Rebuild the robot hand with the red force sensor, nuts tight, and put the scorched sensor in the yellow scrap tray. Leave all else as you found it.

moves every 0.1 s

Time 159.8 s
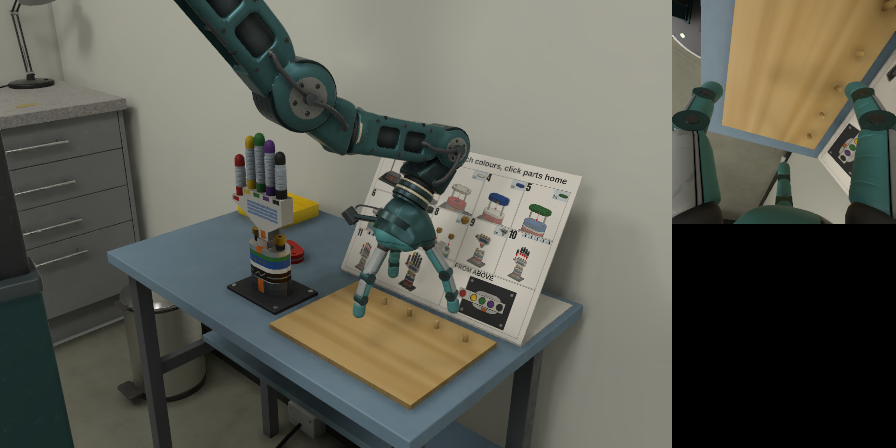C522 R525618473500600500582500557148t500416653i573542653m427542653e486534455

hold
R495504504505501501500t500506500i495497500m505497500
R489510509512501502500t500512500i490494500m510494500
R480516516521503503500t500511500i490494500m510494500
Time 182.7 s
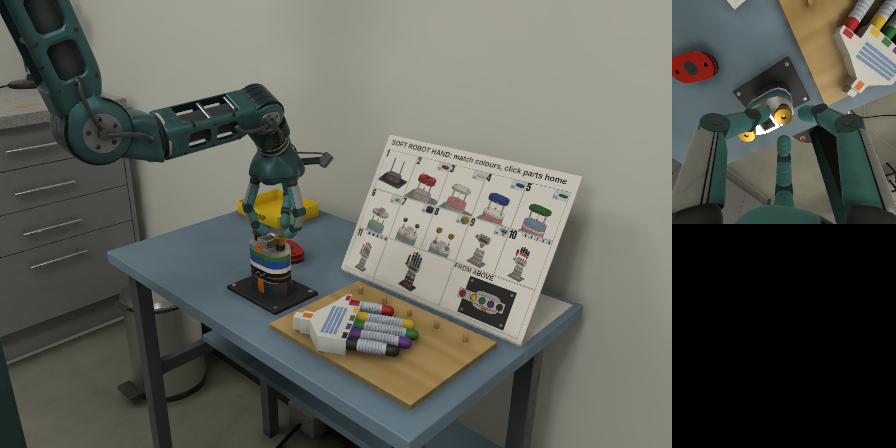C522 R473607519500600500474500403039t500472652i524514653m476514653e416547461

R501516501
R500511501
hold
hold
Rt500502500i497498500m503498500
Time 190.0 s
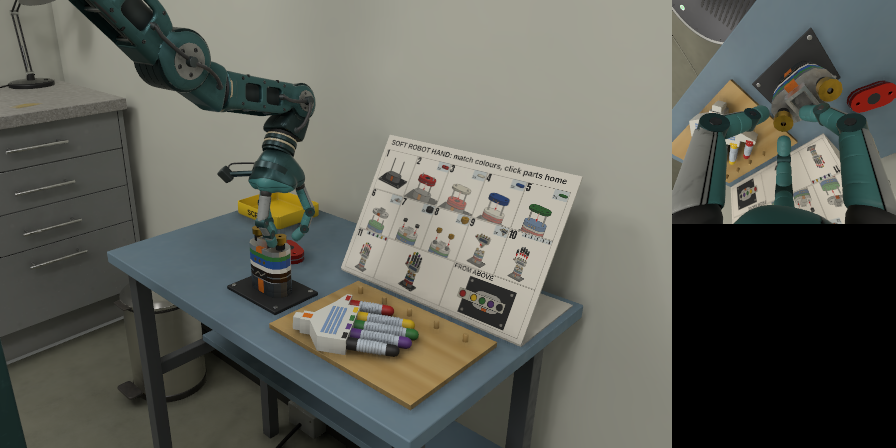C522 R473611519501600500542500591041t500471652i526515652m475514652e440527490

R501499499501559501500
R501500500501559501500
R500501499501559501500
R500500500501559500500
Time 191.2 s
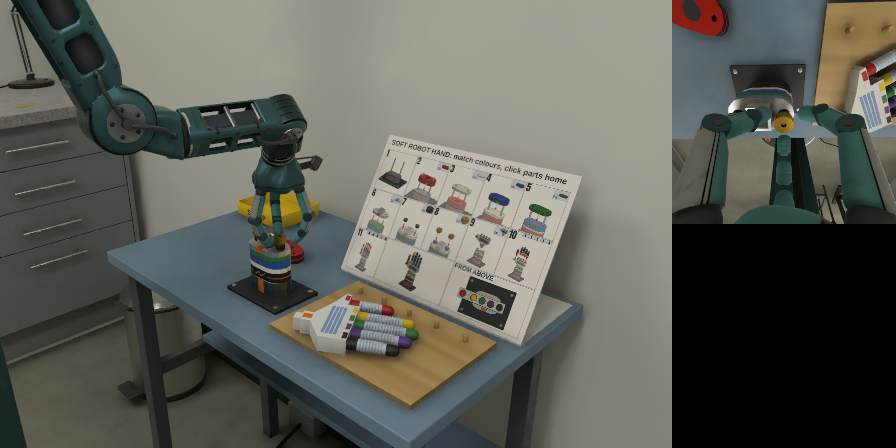C522 R473611519499600500524500403038t500473652i524514652m476514653e424544464

Rt500505500m505497500
Rt500504500m504498500
Rt500504498i496498498m506497497
Rt500510495i490494494m513492493
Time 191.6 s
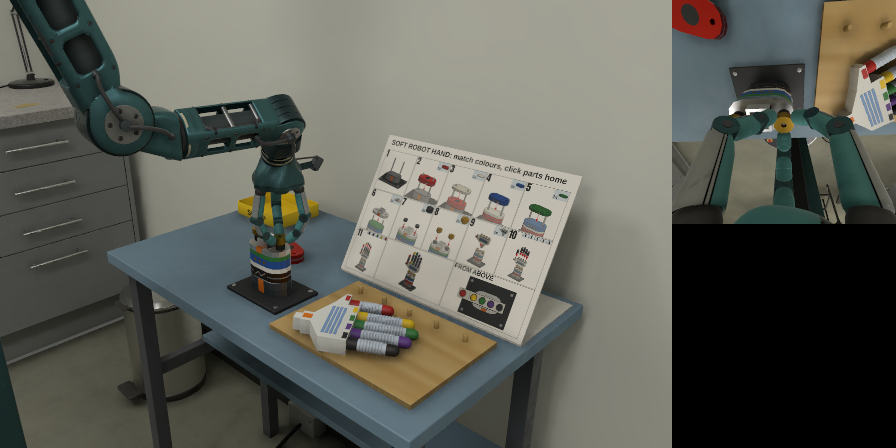C522 R473611519499600500521500402021t500482652i516509652m483510653e423544464

Rt500515493i483490490m520489489
Rt500514493m519489489
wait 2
R501499500500477500500
R501499500500454500500
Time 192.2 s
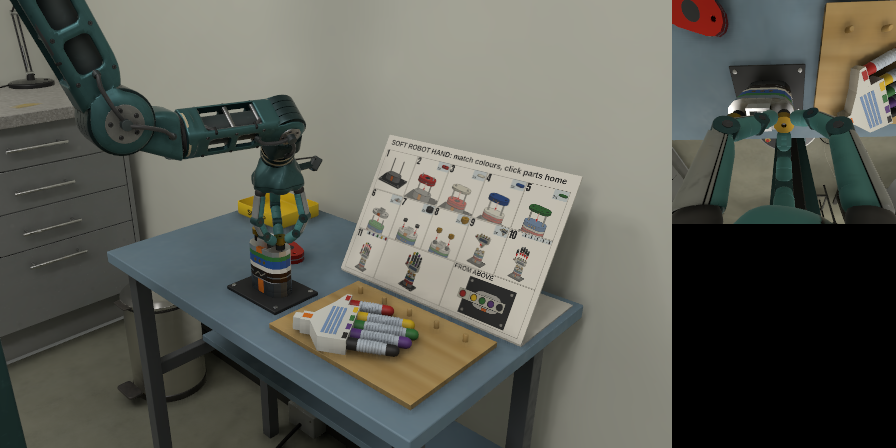C522 R473611519500600500532500405018t500483652i515509651m484509652e425544465

R501500500500442500500t500516492i482490489m520488488
R501499500500440500500t500518491i480488487m523487486
R501499500500440500500t500520489i478487485m525486483
R501499500500440500500
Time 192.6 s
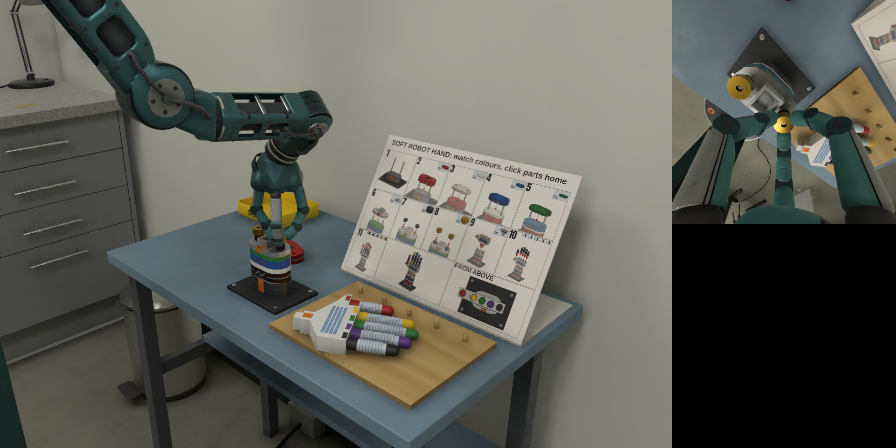C522 R473612519500600500592500460018t500483652i515508651m485509652e437536474

R501499500499441500500
R501499501499441500500
R501499501499440500500
R501499500499440500500
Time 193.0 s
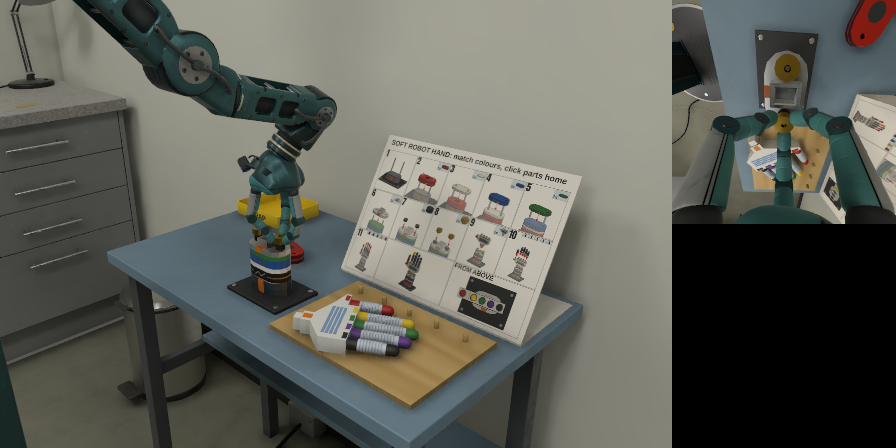C522 R473612519500600500595500532017t500483652i515508651m485509652e443527486

R501499500499441500500
R501499501499441500500
R501499501499441499500
R501499500500440499500
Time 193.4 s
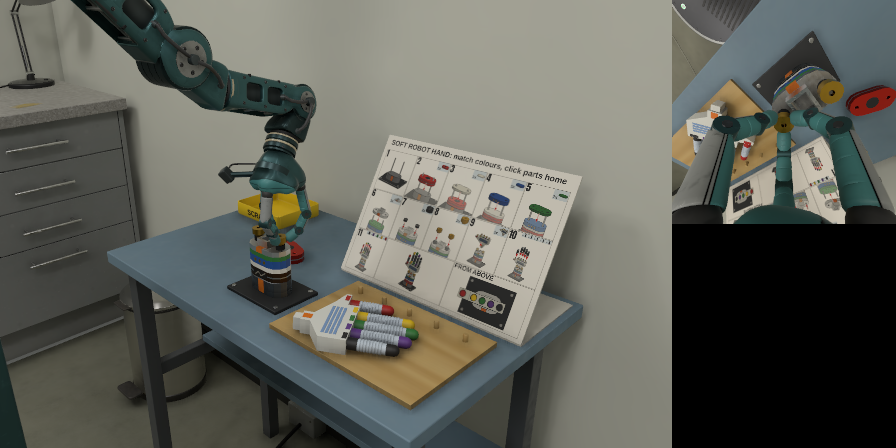C522 R473611519500600500530500596017t500483652i515508651m485509651e438528490

R500499500500440499500
R500499500500441499500
R500499500500441499500
R500499500500441499500
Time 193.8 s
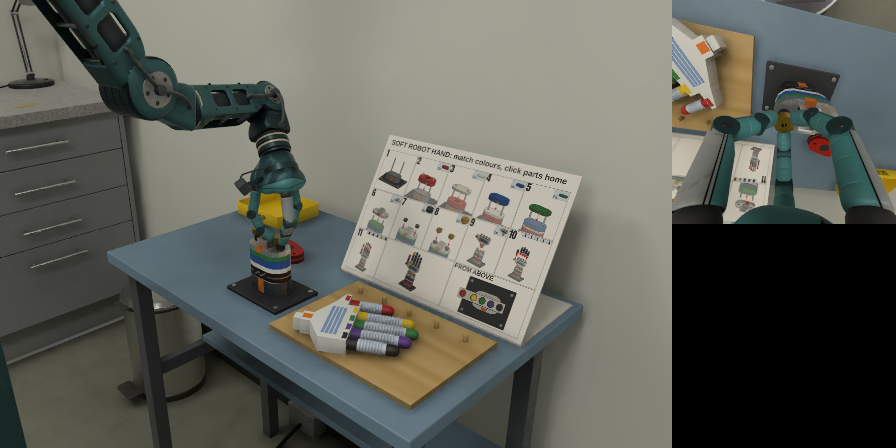C522 R473611519500600500447500585017t500483651i515509651m485509651e426538482

R500499500500441499500
R500499500500441499500
R500499500500441500500
R500499500500442500500
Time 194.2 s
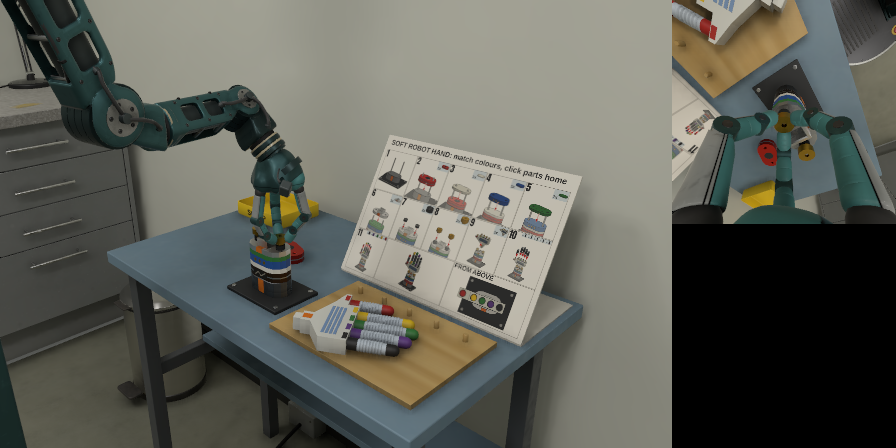C522 R473611519500600500401500517017t500483651i515509651m485509652e417545469

R500499500501445500500
R500499499501449499500t500518490i478487486m523487485
R501499500501463499500t500509496i489493494m512494494
R501499500501482499500t500499500i500500501m501500500
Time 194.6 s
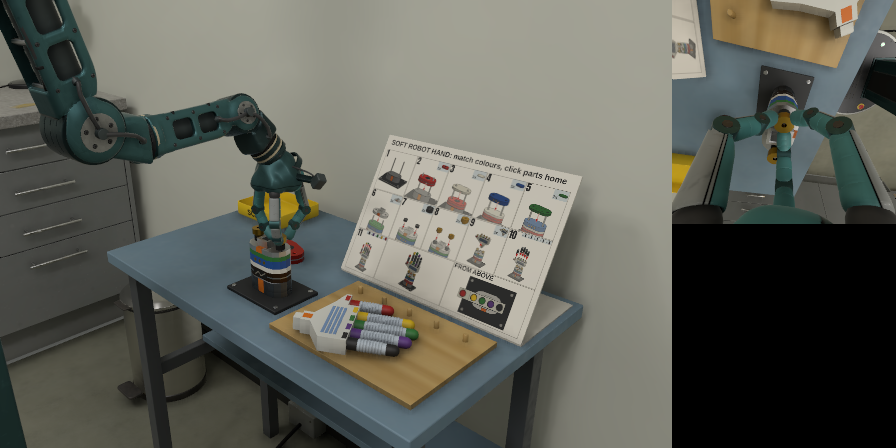C522 R473611519500600500411500454018t500483651i515509651m485509652e413547462

Ri501500500m499500500
Rt500498500i501501500m499500500
Rt500498500i501501499m499501499
Rt500497500i502501499m498501499
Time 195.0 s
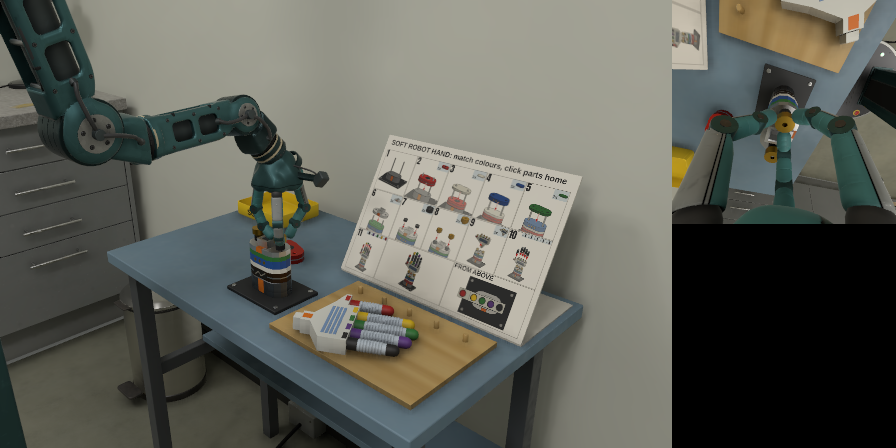C522 R473611519500600501415501447023t500481652i518510652m482510652e413547461

Rt500491500i508504499m492504499
Ri508505500m492504500
Rt500494501i506503501m494503501
Rt500497501
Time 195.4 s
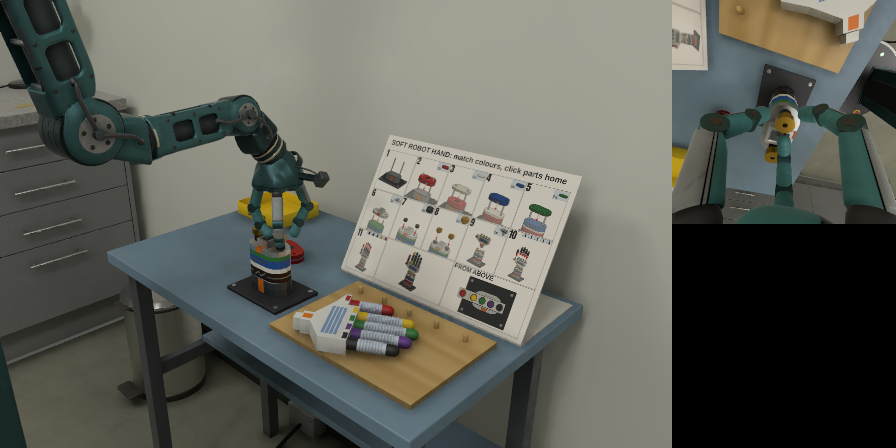C522 R473611519500600501415501447040t500472652i525514652m475514652e413547461

R500500499499512500500
R499500499499531501500
R499499501500546501500
R500499501500553500500
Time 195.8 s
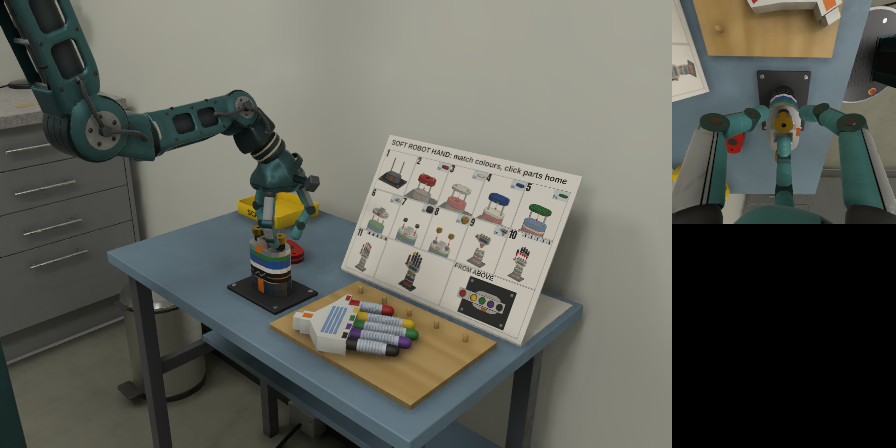C522 R472611519499600500402499481042t500471653i525515652m475515652e414546464

R501500501500557499500
R501500501499559500500
R501500501499559500500
R500499501500559500500
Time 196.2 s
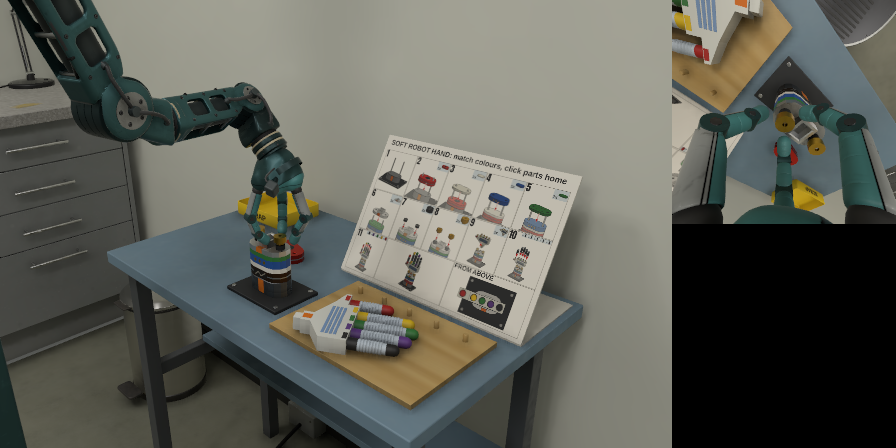C522 R473611519500600501414500551042t500471653i525515652m475515652e421542476

R500500500500559500500
R500500500500560501500
R500499500500559501500
R500499500500559501500
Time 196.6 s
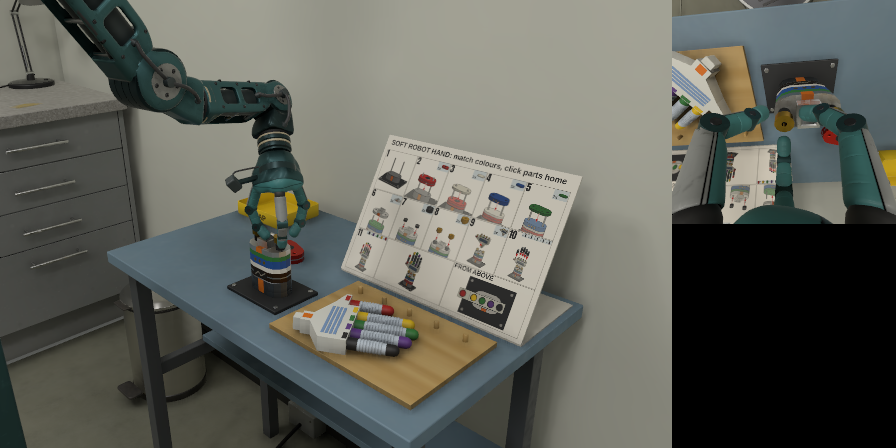C522 R473611519501600501481500598042t500471653i525515652m475515652e431533487

R500500500500559501500
R500500500500559502500
R501499500500559501500
R501499500501559501500
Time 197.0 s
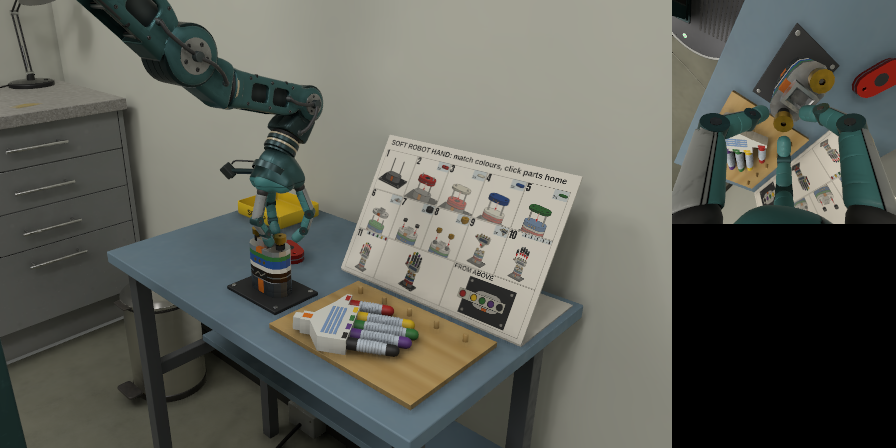C522 R473611519501600499560500580042t500471653i525515652m475515652e442526490

R500500499501559500500
R500501499501559500500
R500500499501559500500
R500500500501559500500
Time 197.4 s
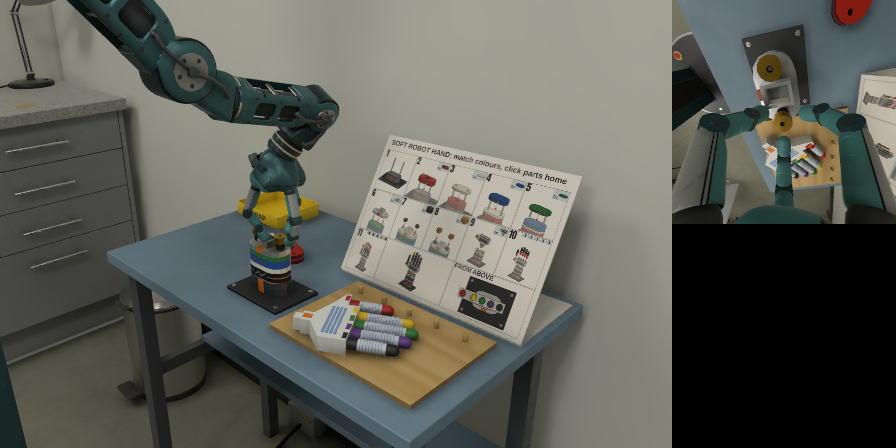C522 R473611519500600499600500497042t500471653i525515652m475515652e441531480

R500500500501559500500
R500500500501559500500
R500501499501559500500
R499501499501559500500
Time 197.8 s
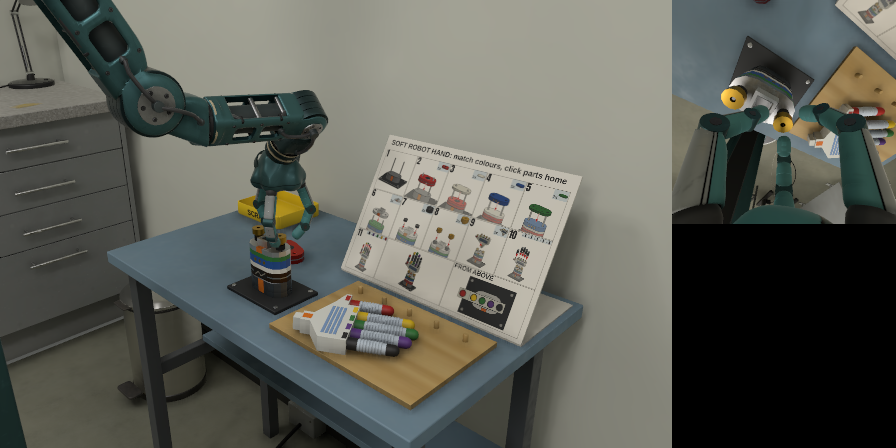C522 R473611519499600499564500423042t500471653i525515652m475515652e431540469

R499501500501552499500t500505500i497498500m503498500
R499501500501531499500t500510500i492496500m508495500
Rt500511500i490494500m510494500
R501500500500502499500t500506500i494497500m505497500
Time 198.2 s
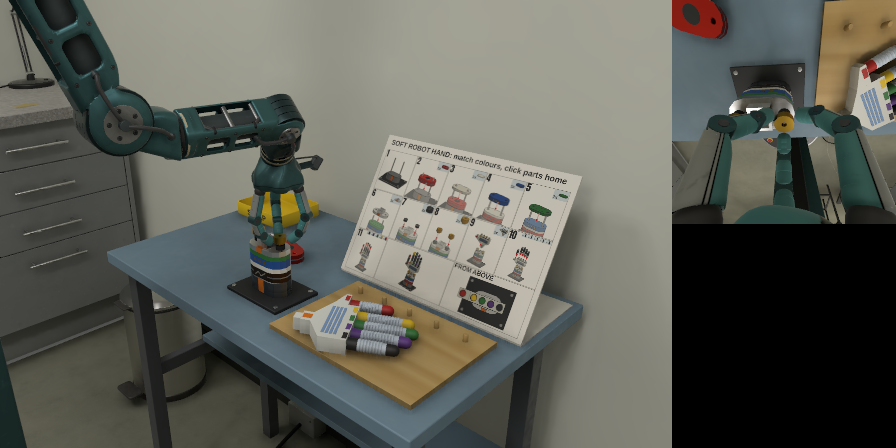C522 R472611519499600500521501402027t500479653i519511652m481511653e423544464

Rt500504500i496498500m505497500
Rt500504498i497498498m504498498
Rt500512494i487492493m514492492
Rt500517491i481489488m521488487
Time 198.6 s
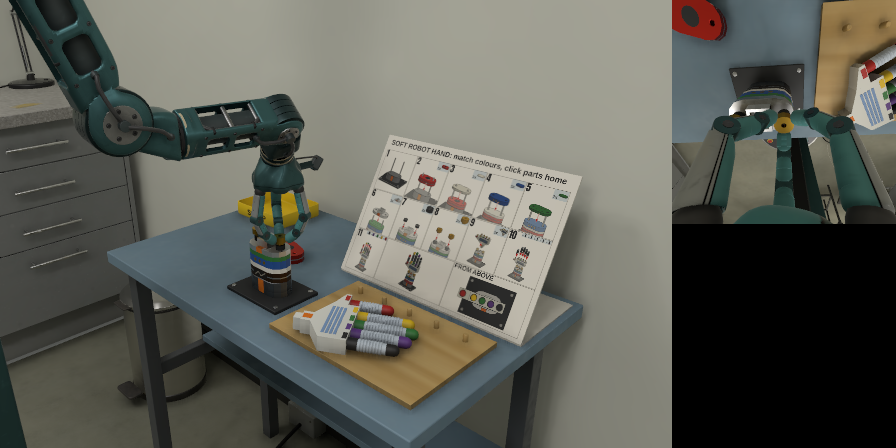C522 R473611519500600500521500402019t500483652i515509651m484509652e423545464

Rt500514493i485491491m517490490
Rt500514493i485491491m517490490
hold
hold
R500500499500476500500
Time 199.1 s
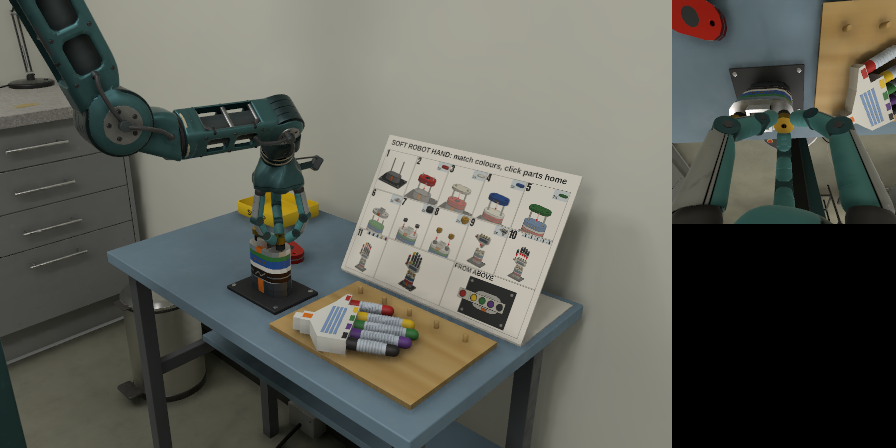C522 R473611519500600500523500403018t500483652i515508651m484509652e423545464

R500500499500453500500
R501500500500441500500t500515493i484491491m519489489
R501499499499441500500t500517491i481489489m521488487
R501499499499440500500t500519490i479488487m523486485
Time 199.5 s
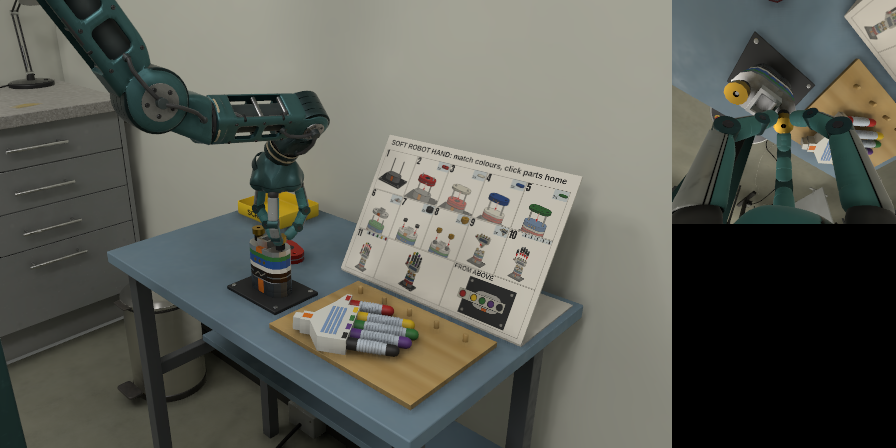C522 R473611519501600500587499450017t500483652i514508651m485509652e434539472

R501499499499440501500t500520489i478488486m524486484
R501499499499440501500
R501499499499441500500
R501499499500441500500
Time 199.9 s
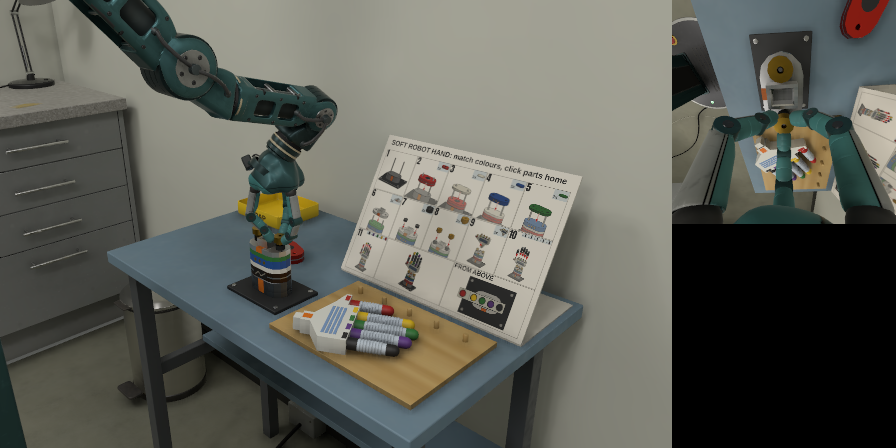C522 R472611519500600500595500531017t500483652i514508651m485509652e443529483

R502499500499440500500
R502499500499440500500
R502499500499440499500
R502499500500440499500
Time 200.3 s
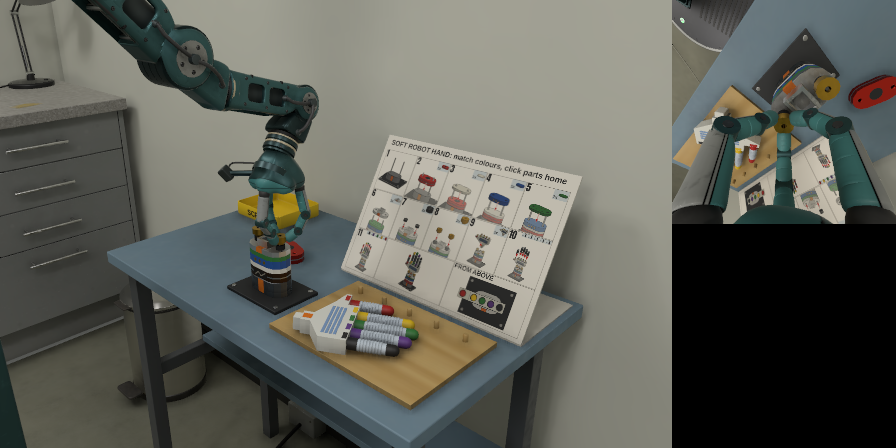C522 R472611519500600500539500592017t500483652i514508651m485509652e440527490

R502499500500440499500
R502499501500440499500
R502499501500440499500
R502499501500441499500
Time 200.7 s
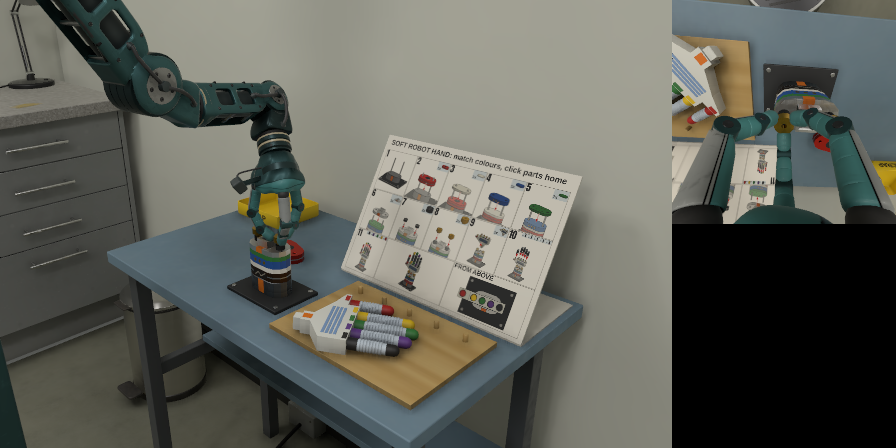C522 R472611519499600500457499590017t500483652i514508651m485509652e429536484

R501499501500441499500
R501499501500441499500
R501499501501441499500
R500499501501441499500m524485483
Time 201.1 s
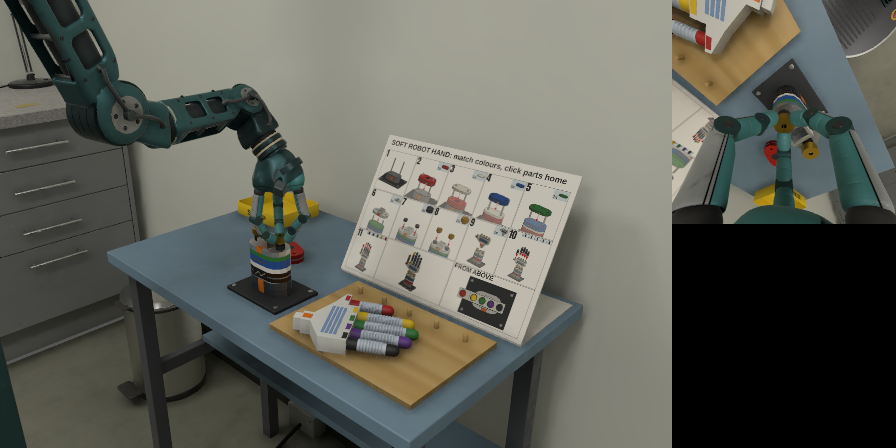C522 R473611518499600500404499528017t500483652i514508651m485509652e418543473

R500499501501442499500
R500500501501445499500
R500499501501448499500t500519490i479488486m523486484
R500499501501463499500t500509496i489494495m512493494
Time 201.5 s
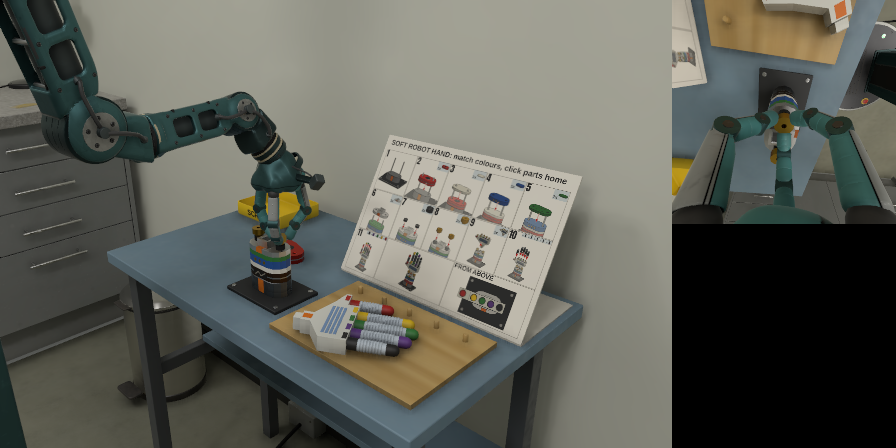C522 R473611519500600500411500454017t500483652i514508651m485509652e413547462

R500499501500482499500t500499500i500500501m500500501
Ri501500500m499500500
Rt500498499i501501499m499501499
Rt500498500i501500499m499501499
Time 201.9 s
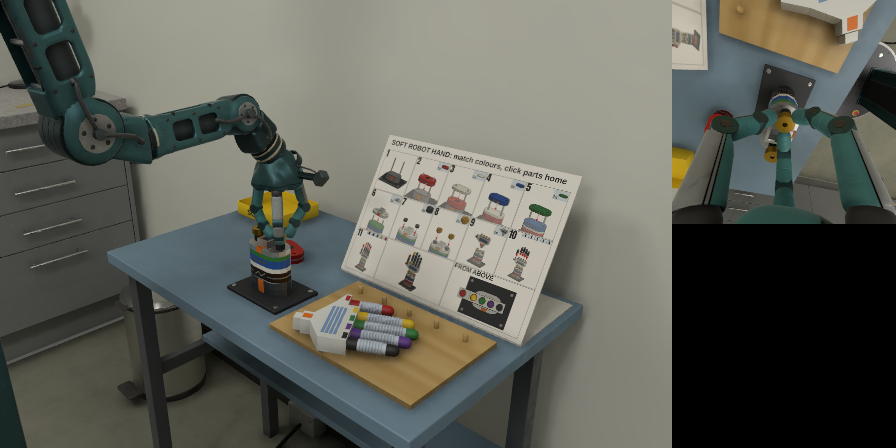C522 R473611519501600500416501446022t500481652i517510652m483510652e413547461

Rt500497500i501501499m497502500
Rt500491501i507504500m493504501
Ri509505500
Rt500493500i507504501m495503500
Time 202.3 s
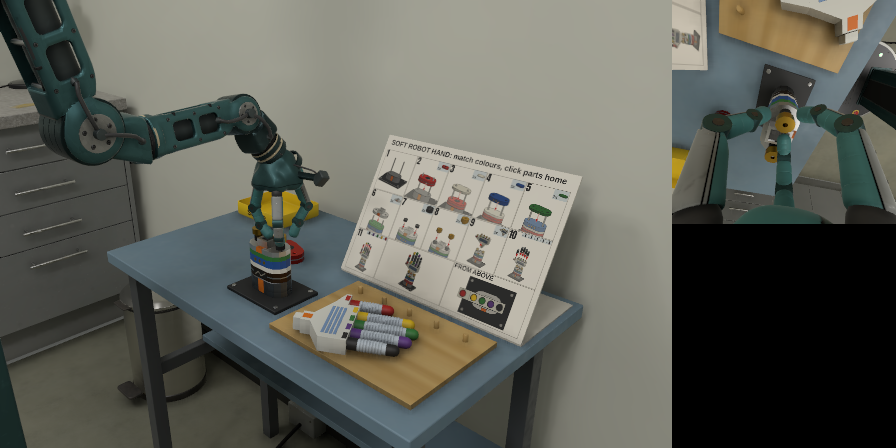C522 R473611519501600500415501447038t500473652i524514652m477513653e413547461

Rt500497500i503502501
hold
hold
R500500499500512501500
R500500499500531501500
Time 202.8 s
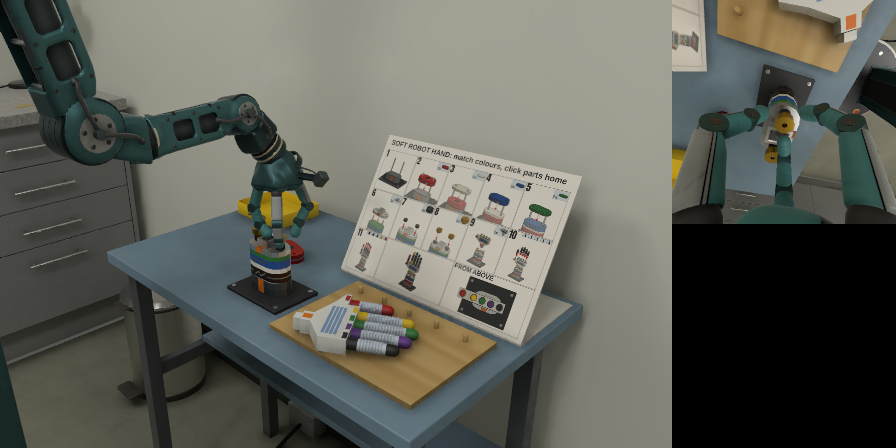C522 R473611519500600500412500452041t500471652i526515653m475514652e413547462

R500500500500545500500
R500500501500553500500
R500500502500557500500
R500500501500560500500
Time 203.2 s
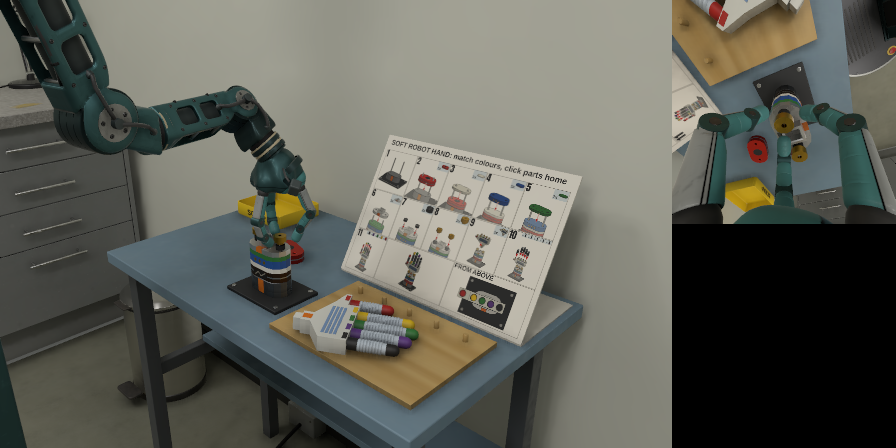C522 R473611519500600501402499521041t500471652i526515653m475514652e417545469

R500500501499560500500
R501499501499559500500
R500499501499559500500
R500500500500559501500
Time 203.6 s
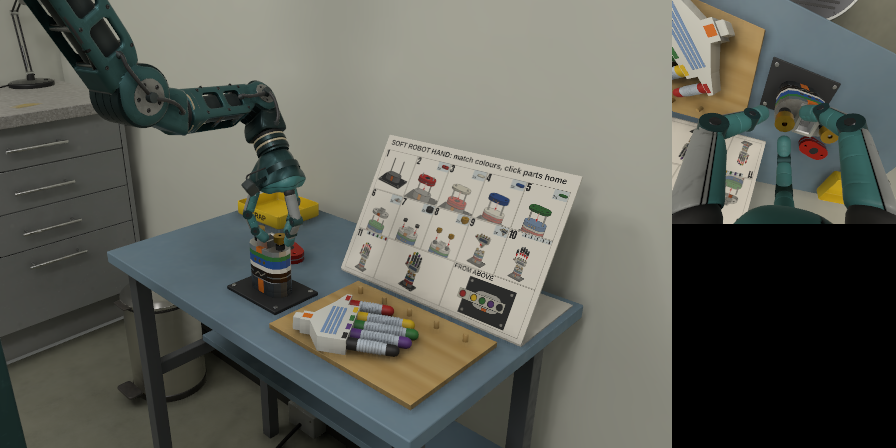C522 R473611519501600501442500581042t500471652i526515653m475514652e426538482

R500500500500559501500
R500499500500559501500
R500499500500559501500
R501499499500559501500
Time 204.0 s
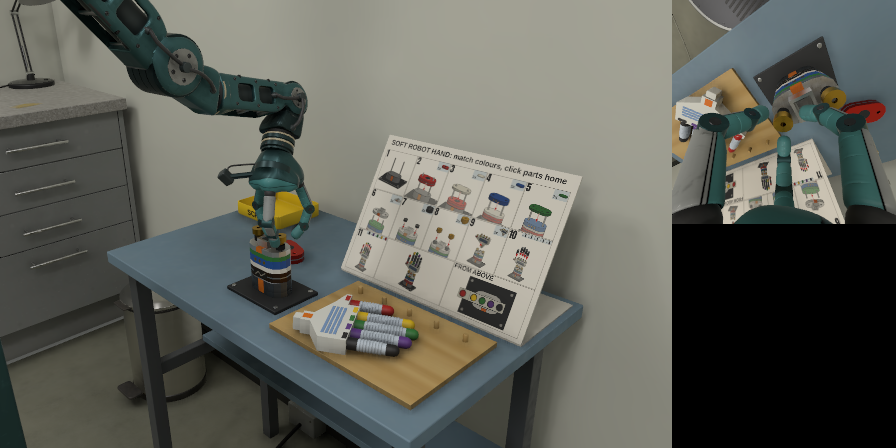C522 R473611519501600500523500597042t500471652i526515653m475514652e437529490

R501500499500559501500
R500500500501559501500
R500500500501559500500
R500500499501559500500
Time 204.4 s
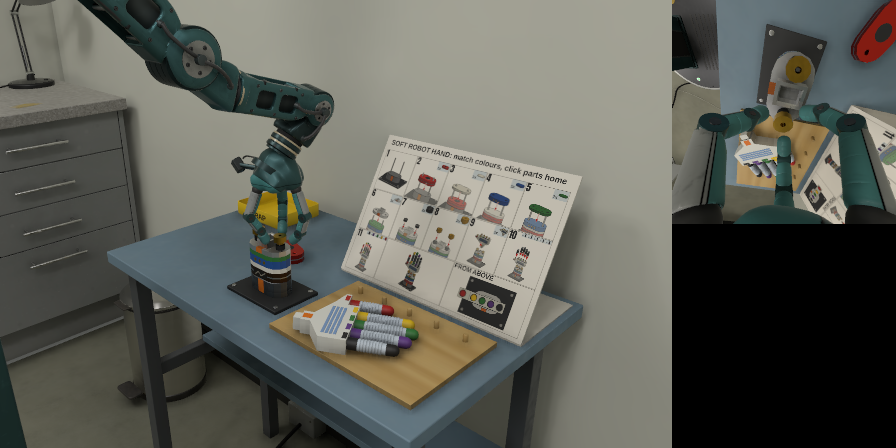C522 R473611519501600499592500538042t500471652i526515653m475514652e443527486

R500500499501559500500
R500500500501559500500
R500500500501559500500
R500500499501559500500
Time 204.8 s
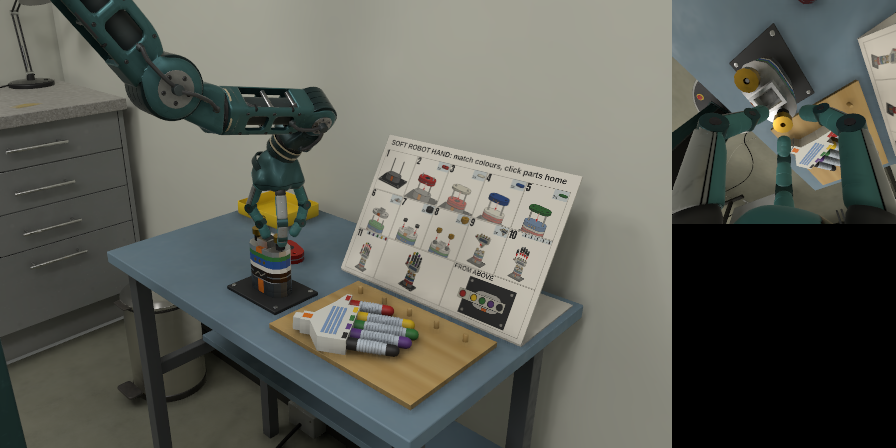C522 R473611519500600499590499457042t500471652i526515653m475514652e437536475

R500501499501559500500
R500501499501559500500
R499501500501552499500t500504500i496498500m503498500
R499500500501531499500t500509500i492495500m508496500
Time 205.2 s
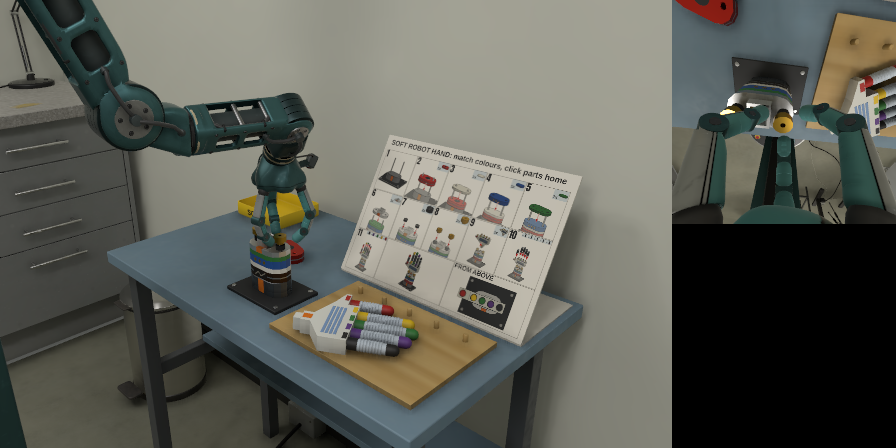C522 R473611519499600500538500408041t500471652i526515653m475514652e425544465

R500500501500511499500t500512500i489494500m510494500
Rt500504499i494497498m505497498
R501501500500500500500t500501500i499499500m501500500
Rt500501499i498499499m502499499
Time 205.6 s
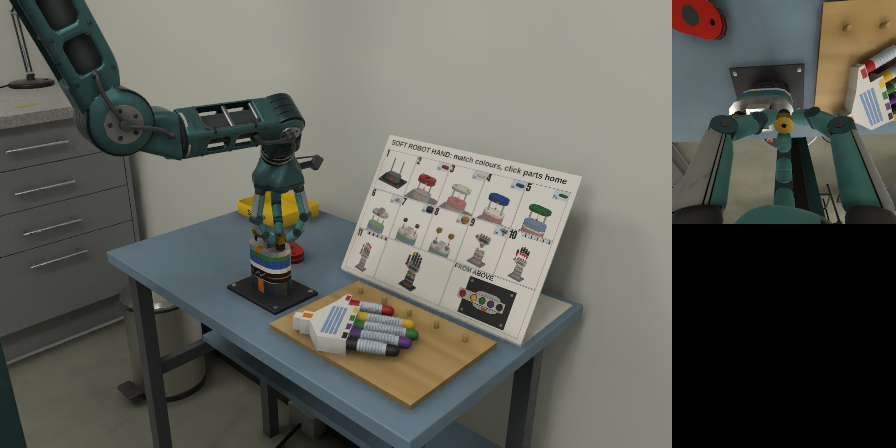C522 R473611519499600500521500402024t500480652i517510652m482510652e423544464

Rt500511496i487493494m513493494
Rt500518492i478487487m522487487
Rt500520490i476486484m526485484
Rt500514493i483490490m518490490
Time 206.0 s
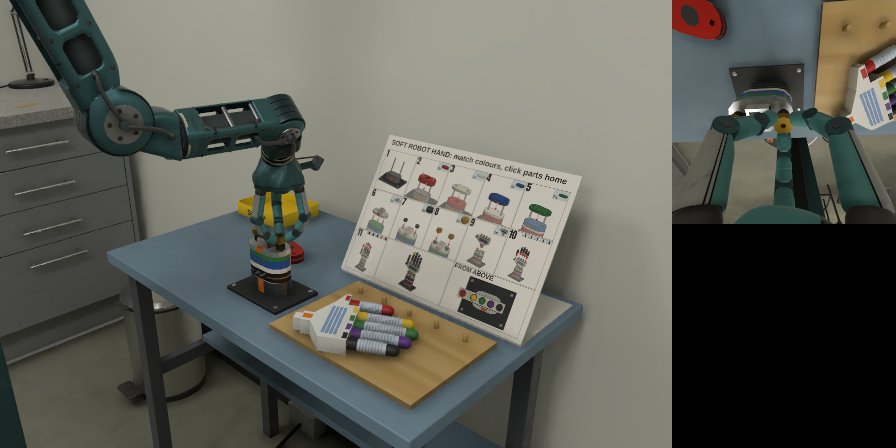C522 R473611519499600500521500402018t500483651i514508651m484509651e423544464

Ri484491491
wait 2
R500500500500477500500
R500500500500453500500
R500500500500442500500
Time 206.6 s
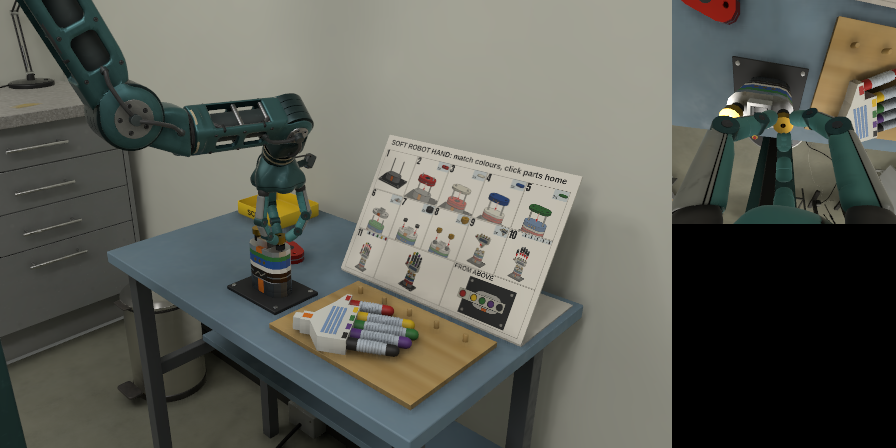C522 R473611519500600500550500414018t500482652i514508651m484509651e428542467

R500500500500441500500t500516492i482489489m519488489
R500500500499440500500t500518491i479488487m522487487
R500500500499441500500t500520489i477486484m524486484
R500500500499441500500
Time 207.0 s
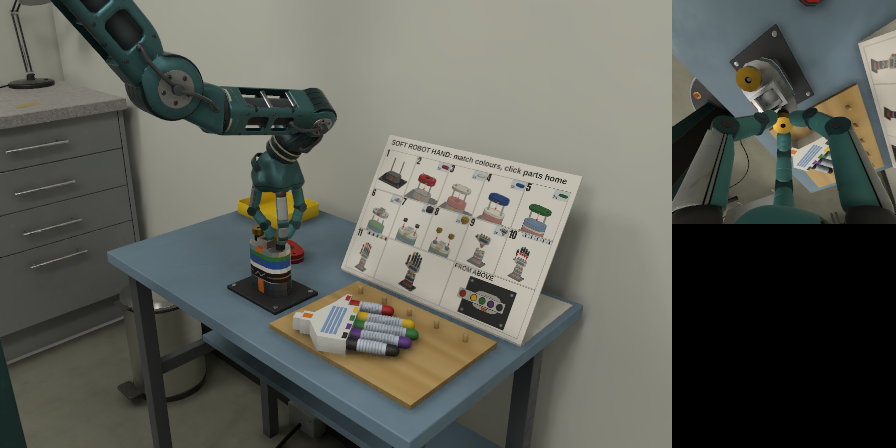C522 R473611519500600500598500480017t500483651i514508651m485509651e440534477

R501500500499441500500i477486485m523486485
R501499500499441500500i477486485m523486485
R501499499499441500500
R501500499500441500500
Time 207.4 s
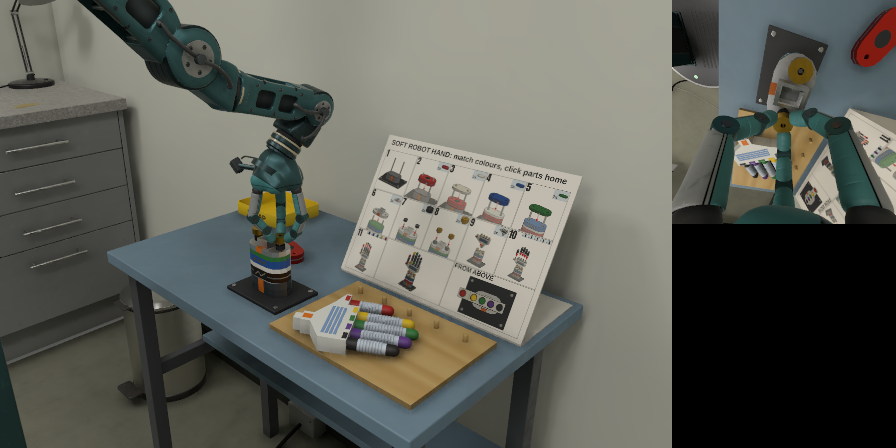C522 R473611519500600500580500560017t500483651i514508651m485509651e443526488

R501500500500441500500
R501500500500441499500
R501500500500441499500
R501500500500441499500
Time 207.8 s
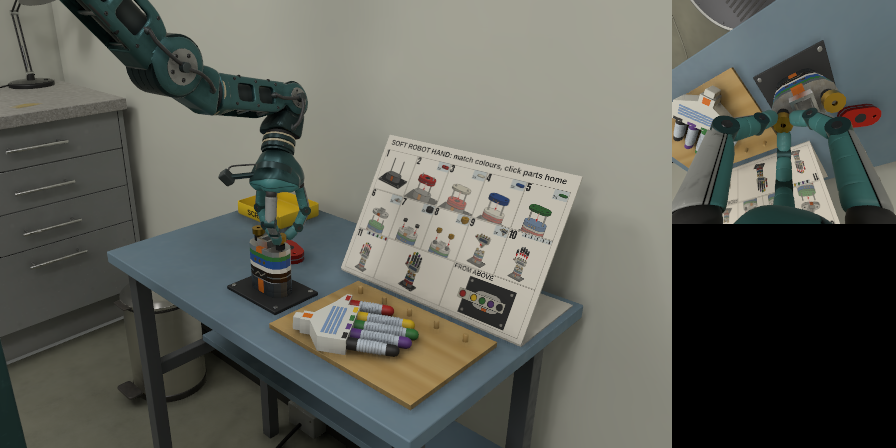C522 R472611519499600501508499600017t500483651i514508651m485509651e435531489

R501500500500441499500
R501500500500441499500i477486484m522486485
R501500500500441499500i477485484m522486485
R501500500500441499500i477485484m522486485
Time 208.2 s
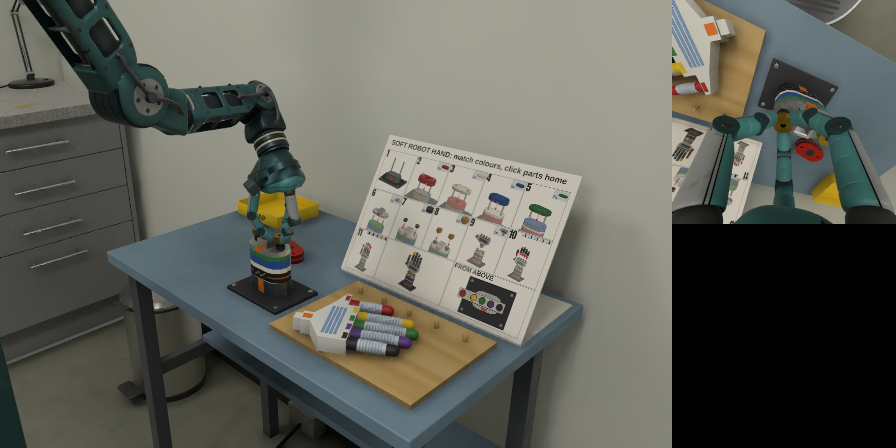C522 R472611519499600500431499572017t500483651i514508651m485509651e423540479

R501500500500441499500i477485484m522485485
R501500500501441499500t500520489i477485484m522485485
R501500500501442500500i478485484m522485485
R501500500501445500500i478485484m522485485
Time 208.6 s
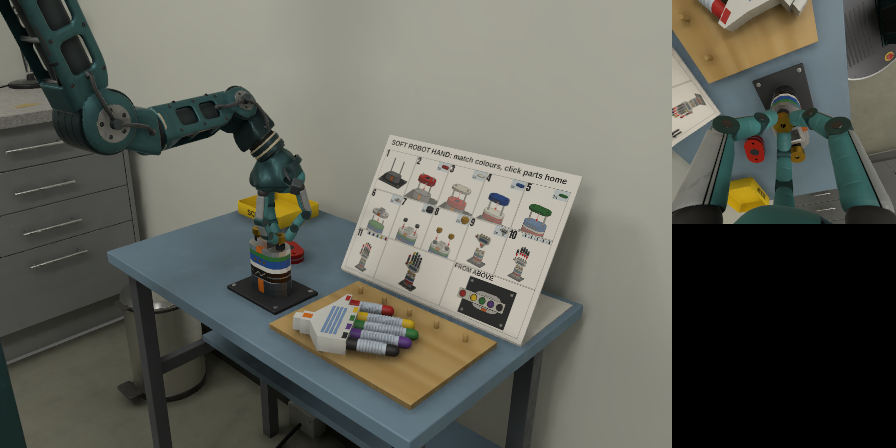C522 R472611519499600500400499496017t500483651i514508651m485509651e415546466

R501500501501449499500i479486485m521486486
R501499501501463499500t500510495i489493494m511493494
R501499501501482499500t500499500i500500501m501500500
Ri501500500m499500500
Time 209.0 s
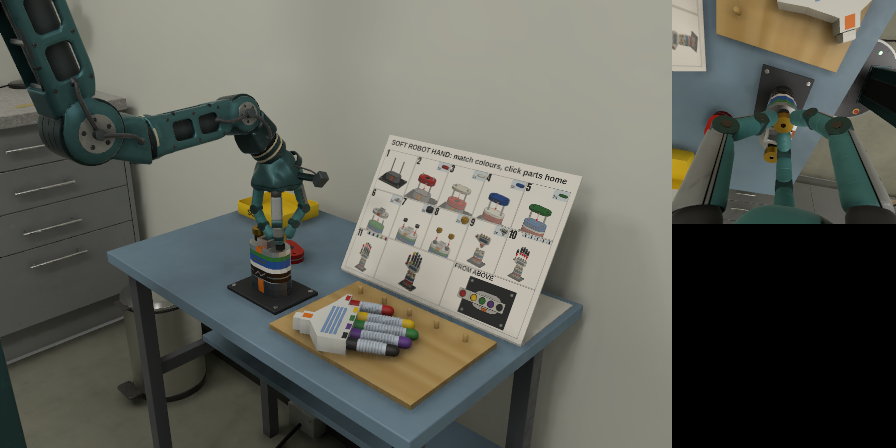C522 R473611519500600500415500447019t500482652i515509652m484509652e413547461

R501500501t500498500i501501500m499500500
Rt500498500i501500499m499501499
Rt500497500i501501499m498501499
Rt500492501i508505500m492504500
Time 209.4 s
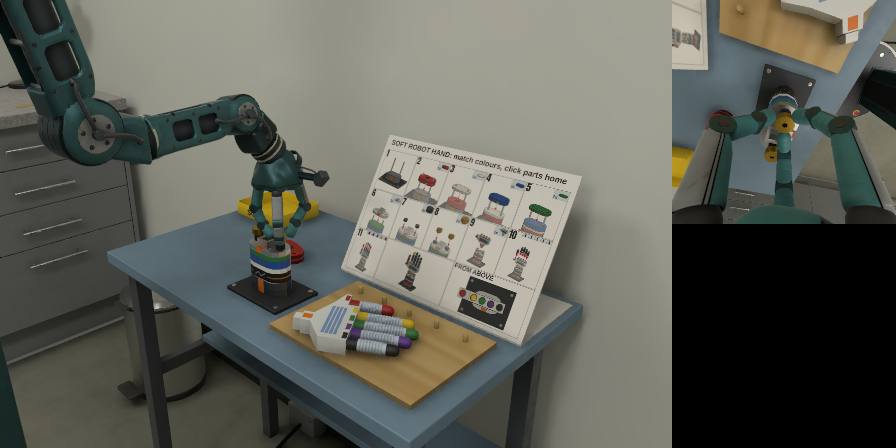C522 R473611519500600501416501446025t500479652i518510652m482511651e413547461

Rt500492501i509505500m492505501
Rm494503501
Rt500497500i503502500
hold
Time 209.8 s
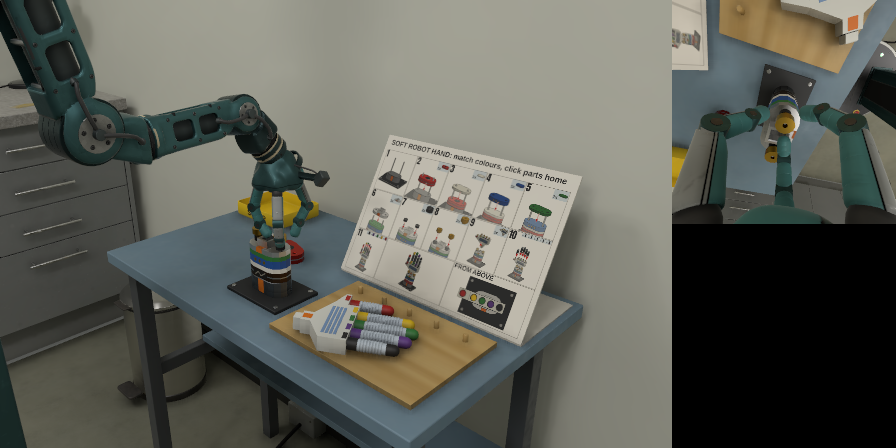C522 R473611519500600501415501447042t500471652i526515652m475515652e413547461

hold
R500500500499512501500
R499500500499531501500
R500500501500546500500
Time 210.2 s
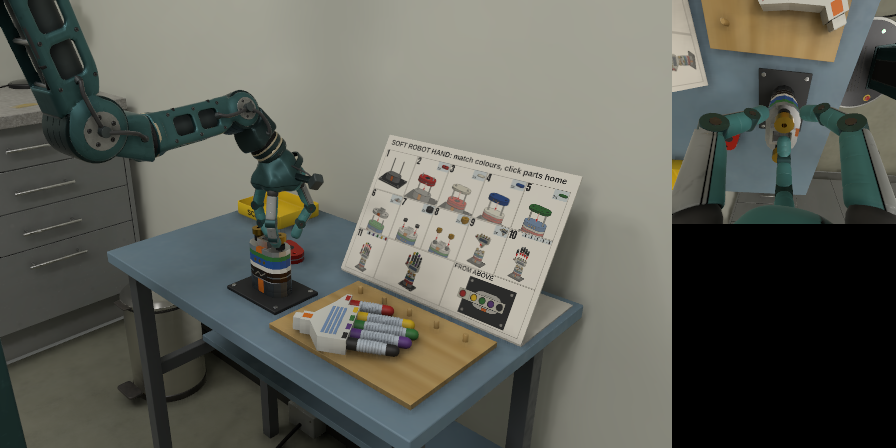C522 R473611519499600500404499472042t500471652i526515652m475515652e414547463

R500501500500553499500
R500500501500557499500
R500500501500559500500
R501499501500560500500
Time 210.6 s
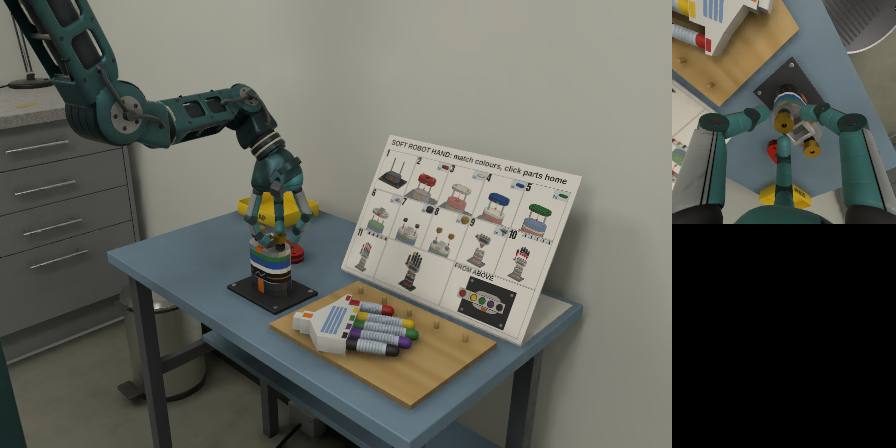C522 R473611519501600501414500551042t500471652i526515652m475515652e418544473

R501500501499559501500
R500500501499559501500
R500500500500559501500
R500499500500559501500
